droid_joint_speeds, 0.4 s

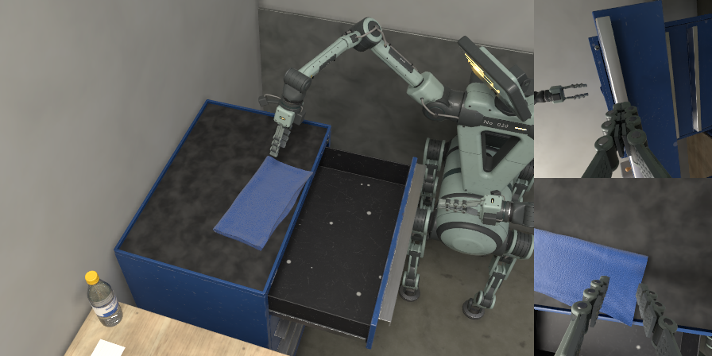R joints -1 132 -8 73 -55 84 81, 453 -642 279, 14 -19 -97, -98 13 -17, 43. L joints 83 44 -96 127 -45 8 -146, 401 -129 128, 0 -98 -18, 0 18 -98, 0. Torso joints 281. Camera 1604 -228 1535, -61 -24 -75, -33 94 -4

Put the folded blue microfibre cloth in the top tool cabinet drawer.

[-0.26, 0.03, 0.04, 0.04, 0.04, 0.01, 0.10, 0.63, 0.00, 0.00, 0.00, 0.00, 0.00, 0.00, 0.00, 1.00, 0.000]
